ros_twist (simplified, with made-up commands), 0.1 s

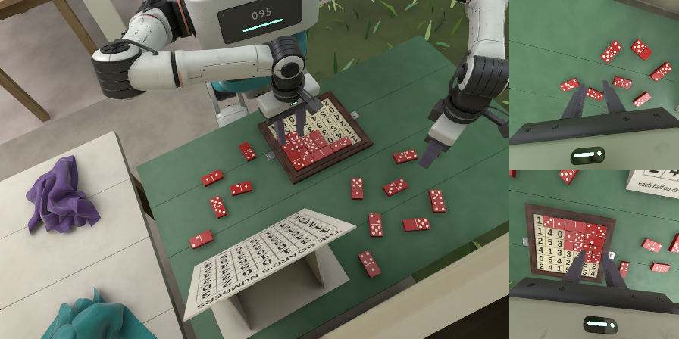R 377 -9 854, 1 1 -100, 19 -98 -1, 41. L 539 279 852, 0 0 -100, 53 -85 0, 41. Base. Camera 834 -146 1574, -48 3 -88, 27 96 -12

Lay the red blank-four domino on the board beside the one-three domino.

right_twist: {linear: {x: -0.077, y: -0.272, z: -0.037}, angular: {x: 0.00, y: 0.00, z: 0.00}}
right_gripper: {position: 0.041}
left_twist: {linear: {x: 0.000, y: 0.000, z: 0.000}, angular: {x: 0.00, y: 0.00, z: 0.00}}
left_gripper: {position: 0.041}
cmd_vel: {linear: {x: 0.000, y: 0.000}, angular: {z: 0.00}}
